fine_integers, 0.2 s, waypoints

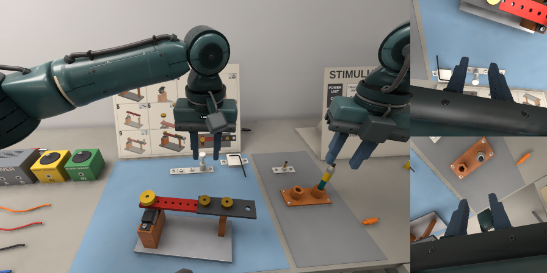R 357 -308 1038, -1 0 -100, -40 -92 0, 33. L 417 -40 1024, 0 -1 -100, 15 99 -1, 32. Base. Head -6 37. Camera 116 -9 1301, 79 -8 -60, -10 -100 0
35674,-30812,103838,-30745,6403,178,3250,41717,-4045,102450,-2325,-31321,88,3245,0,0,0,-997,6497

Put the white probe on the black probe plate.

35697,-30727,103885,-30694,6379,154,3250,50733,-5109,99081,-2654,-31356,141,3245,21,-39,1,-1008,6497
